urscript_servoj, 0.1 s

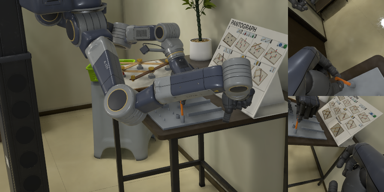R joints 87 59 -44 59 93 -109 -73, 360 -523 133, 6 30 -95, 70 67 26, 16, tips 18 25 107, 17 69 107, 6 43 74, -10 40 66, -22 39 60. L joints -12 66 -72 73 70 -63 -15, 379 -234 88, 1 0 -100, 2 100 0, 0, tips 15 -37 124, 16 -55 126, 6 -44 72, -10 -40 64, -21 -39 58. Torso joints 500. Base. Camera -366 -1539 629, 40 86 -33, 90 -44 -6
servoj([1.5145, 1.0371, -0.7609, 1.0224, 1.6292, -1.9096, -1.2710]) # right
rq_move(213) # right
set_thumb([0.018, 0.025, 0.107]) # right
set_index([0.017, 0.069, 0.107]) # right
set_middle([0.006, 0.043, 0.074]) # right
set_ring([-0.010, 0.040, 0.066]) # right
set_little([-0.022, 0.039, 0.060]) # right
servoj([-0.2039, 1.1482, -1.2501, 1.2665, 1.2149, -1.0919, -0.2576]) # left
rq_move(255) # left
set_thumb([0.015, -0.037, 0.124]) # left
set_index([0.016, -0.055, 0.126]) # left
set_middle([0.006, -0.044, 0.072]) # left
set_ring([-0.010, -0.040, 0.064]) # left
set_little([-0.021, -0.039, 0.058]) # left
set_torso([0.500])
set_base([0.000, 0.000, 0.0000])

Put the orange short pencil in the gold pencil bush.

rq_move(212) # right
set_index([0.017, 0.068, 0.108]) # right
set_ring([-0.010, 0.040, 0.065]) # right
set_little([-0.021, 0.039, 0.060]) # right
servoj([-0.2045, 1.1498, -1.2492, 1.2684, 1.2148, -1.0938, -0.2549]) # left
set_thumb([0.016, -0.049, 0.120]) # left
set_index([0.018, -0.044, 0.122]) # left
set_middle([0.006, -0.044, 0.069]) # left
set_ring([-0.010, -0.040, 0.062]) # left
set_little([-0.021, -0.039, 0.057]) # left
set_base([0.000, 0.000, 0.0002])
